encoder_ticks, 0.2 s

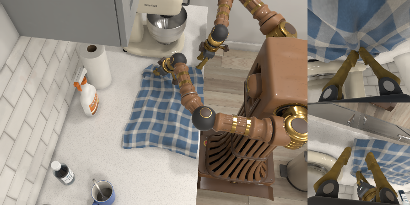R joints 112 47 78 133 89 82 -94, 377 -162 66, 25 0 -97, 0 100 0, 41. L joints 89 3 88 74 -114 -63 45, 583 -110 17, 47 -29 -83, 53 85 0, 1. Torso joints 357. Camera 487 723 1118, 7 -51 -86, -99 -14 0
3328,2581,2936,3566,3059,2977,980,41,3064,2079,3051,2891,749,1337,2565,1,357

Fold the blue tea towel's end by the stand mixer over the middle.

3328,2581,2936,3566,3059,2977,979,41,3064,2080,3050,2894,750,1335,2565,0,357
